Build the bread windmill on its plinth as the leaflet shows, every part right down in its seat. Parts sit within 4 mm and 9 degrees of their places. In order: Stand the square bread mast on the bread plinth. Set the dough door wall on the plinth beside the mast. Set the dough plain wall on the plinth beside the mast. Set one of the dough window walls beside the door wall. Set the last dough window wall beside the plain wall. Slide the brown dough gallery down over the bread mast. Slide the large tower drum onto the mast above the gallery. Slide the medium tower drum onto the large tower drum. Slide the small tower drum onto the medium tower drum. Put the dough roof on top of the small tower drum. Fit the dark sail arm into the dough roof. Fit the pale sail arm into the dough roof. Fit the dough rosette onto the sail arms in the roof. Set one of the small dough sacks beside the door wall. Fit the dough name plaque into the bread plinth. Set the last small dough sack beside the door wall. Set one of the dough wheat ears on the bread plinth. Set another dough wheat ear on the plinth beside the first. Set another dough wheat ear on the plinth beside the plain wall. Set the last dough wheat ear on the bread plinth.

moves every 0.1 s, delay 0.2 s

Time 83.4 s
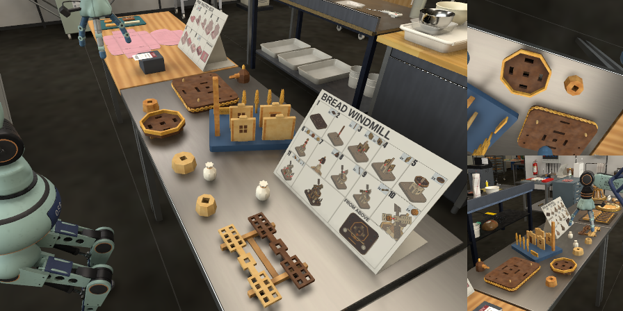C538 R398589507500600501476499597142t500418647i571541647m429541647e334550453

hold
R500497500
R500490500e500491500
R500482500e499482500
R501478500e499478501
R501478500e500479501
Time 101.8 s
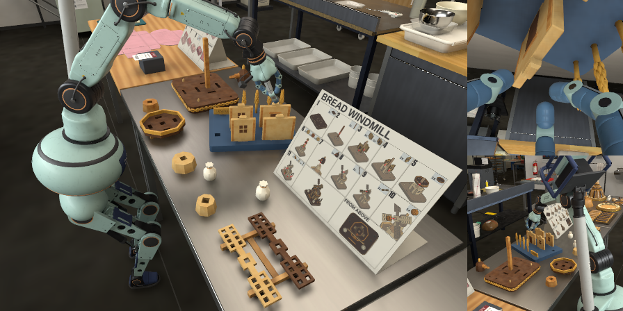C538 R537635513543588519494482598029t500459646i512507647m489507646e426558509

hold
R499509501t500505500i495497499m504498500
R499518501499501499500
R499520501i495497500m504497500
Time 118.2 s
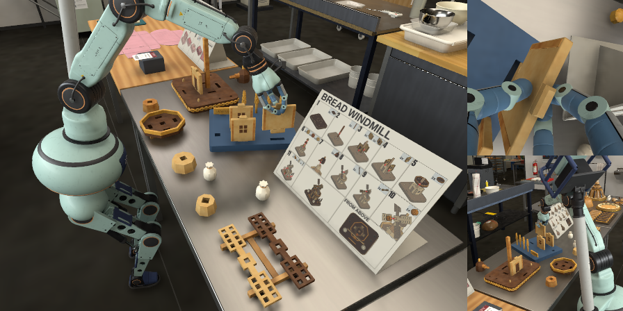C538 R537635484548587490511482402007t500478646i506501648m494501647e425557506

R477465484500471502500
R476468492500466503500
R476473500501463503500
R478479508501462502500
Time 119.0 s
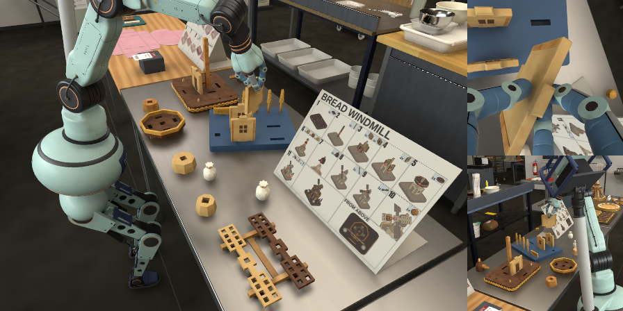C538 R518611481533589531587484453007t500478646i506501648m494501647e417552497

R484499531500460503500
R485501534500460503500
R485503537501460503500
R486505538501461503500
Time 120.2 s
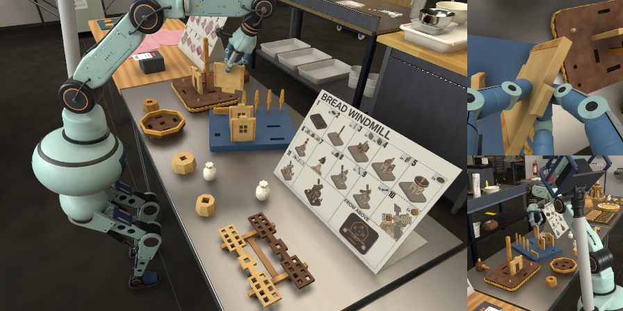C538 R497616530459589522527489596007t500478646i506501648m494501647e436566512

R488513546501462501500
R488514547501462501500
R488514547500461501500
R489513546500462501500
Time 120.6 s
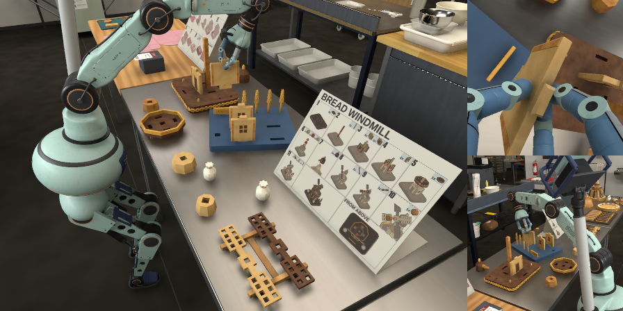C538 R492622549453588495470489595007t500478646i506501648m494501647e438571527

R489514545501462501500
R489515544501462500500
R488515544501462500500
R488514542501463500500
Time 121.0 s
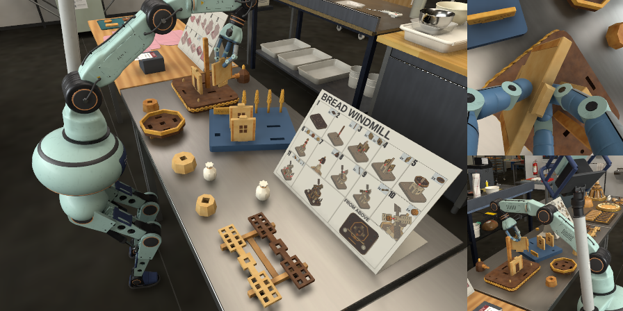C538 R487628569462587469422488561007t500478646i506501648m494501647e436576543

R489514539501462500500
R489513537501461500500
R489512532500461500500
R491511525500464500500
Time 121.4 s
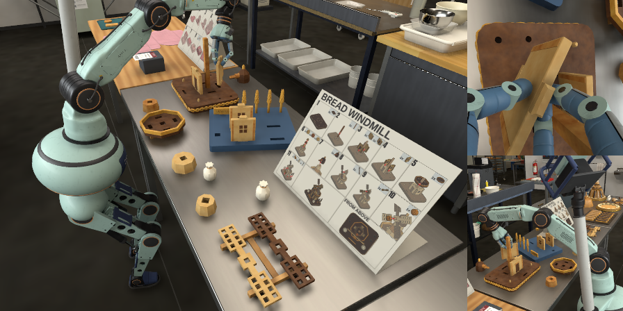C538 R483635586485588455401487507007t500478646i506501648m494501647e428577556

R494510514501475500500
R497509506501487500500
R499505501501495500500
hold
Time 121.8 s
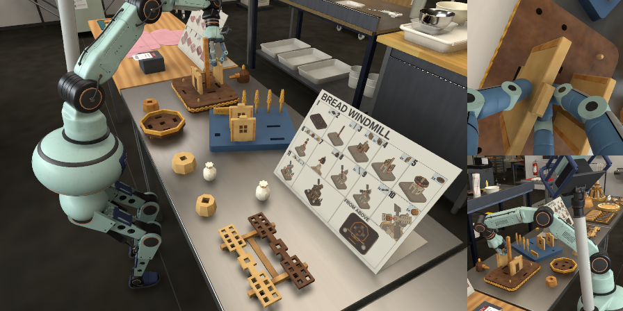C538 R480640595506588453408487463007t500478646i506501648m494501647e420572560

hold
hold
R501501500
R501502500
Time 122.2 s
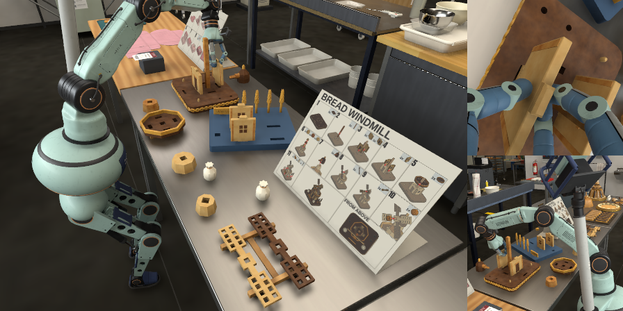C538 R479641595507588453409487461007t500478646i506501648m494501647e419571560

R501502500500501500500
R500502500
R500503500
R500505500
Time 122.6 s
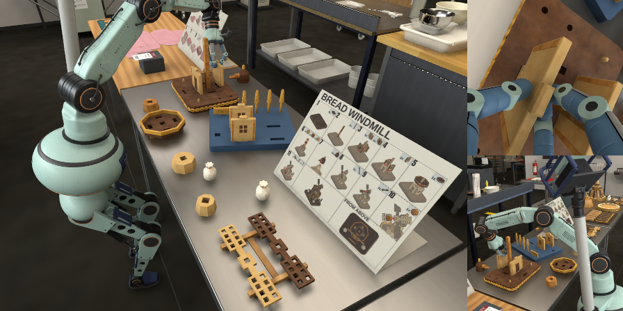C538 R480642595507588453409487462007t500478646i506501648m494501647e420571560

R500508500
R500511500
R500509500
R500505500
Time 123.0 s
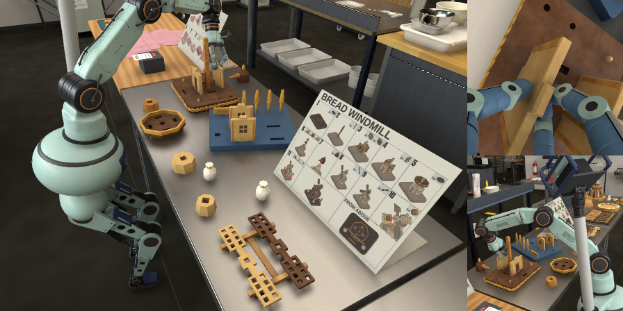C538 R480645595507588453409487462007t500478646i506501648m494501647e420572560

hold
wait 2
R500500500t500498499i501503500m499503500
hold
Rt500498499
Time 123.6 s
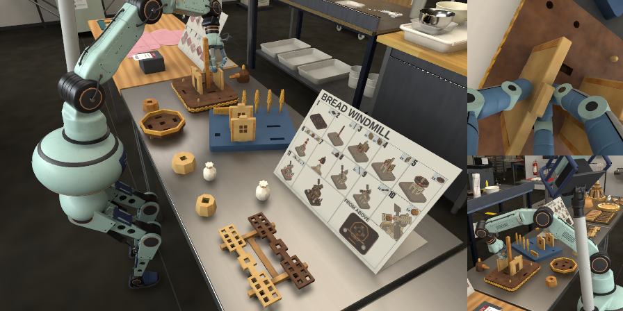C538 R480647595507588453409487462007t500478646i506501648m494501647e420573561

Rt500497500i501502500m499502500
Rt500496500i502501500m499502500
Rt500495501i502501500m498501500
Rt500495501i502501500m498501500
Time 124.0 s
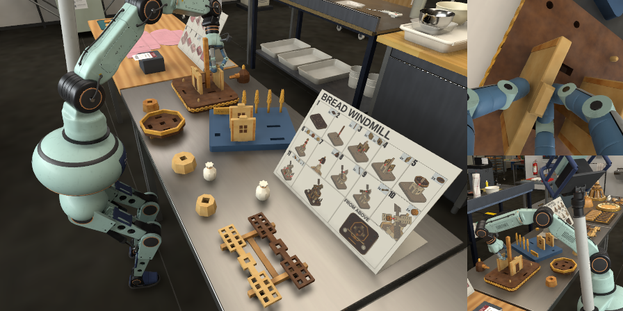C538 R480647595507588453409487462013t500474645i508504648m492504648e420573561

Rt500495501m498501500
Rt500495501i502501500
Rt500495500m498501500
Rt500496500i502501500
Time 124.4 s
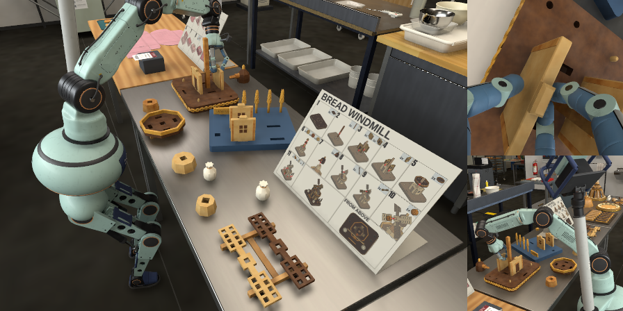C538 R480647595507588453409487462020t500468646i510505648m490505648e420573561

Rt500496500i502501500m498501500
Rt500496500i501501499m499501499
R499498499
R498494499
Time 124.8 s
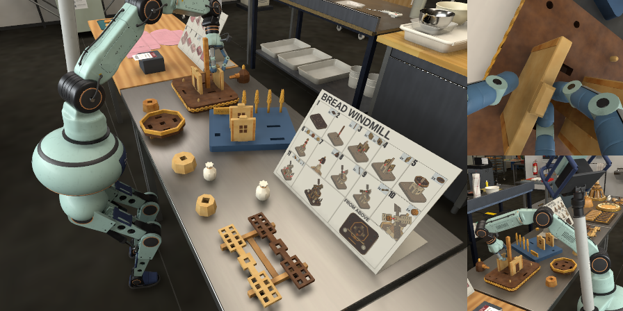C538 R480647595507588453409487462026t500463647i512506648m489506648e420573561

R498486499
R501478499
R510472493502505499500
R519469483505511497500
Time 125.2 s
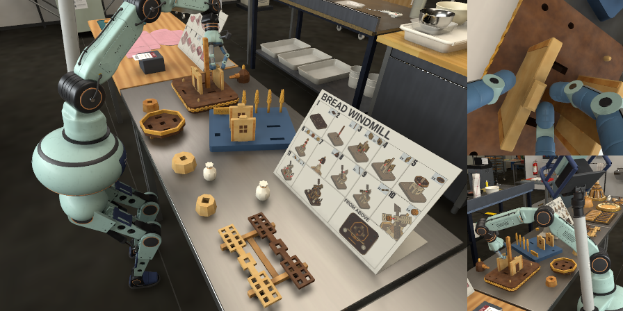C538 R479643595507588453409487462028t500461646i512507647m488507647e419571560

R527472469507516496500
R531477458508520495500
R531483451509524495500
R529487448509526496500
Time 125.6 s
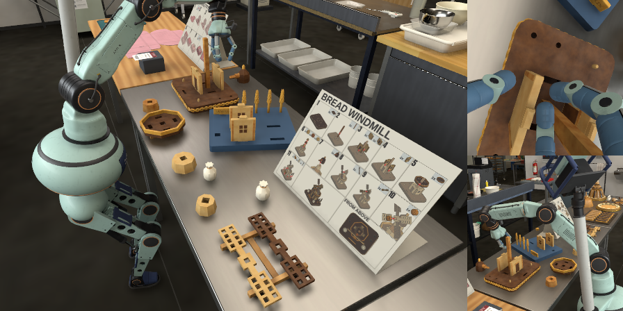C538 R488630586503592460403494479028t500461646i512507647m488507647e422569554

R527491446509527497500
R525495446509529498500
R523498444509532498500
R521501443509533499500
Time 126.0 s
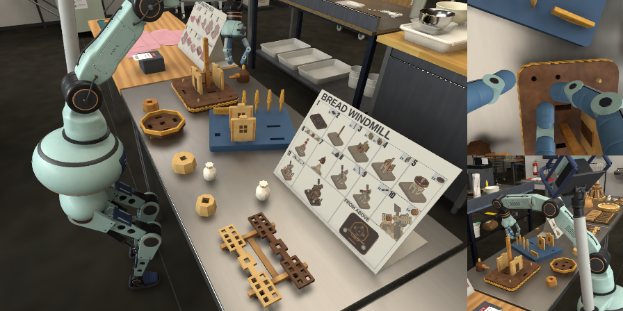C538 R501625563494596474402499519028t500461646i512507647m488507647e427565540

R519503443508535501500
R517506442508538503500
R512509444507538506500
R506511447506538507500
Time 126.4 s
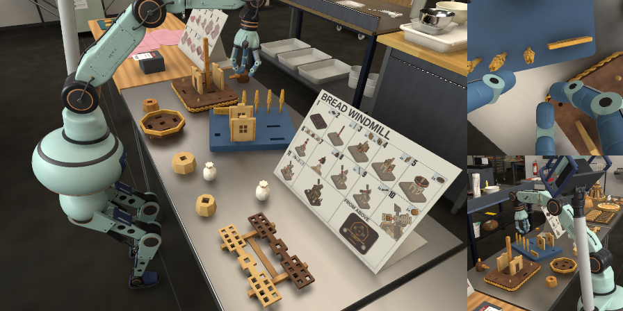C538 R509626538485599493425493566028t500461646i512507647m488507647e433566526

R500513455505534508500
R495514463504530508500
R491513473503523507500
R489511482502516506500
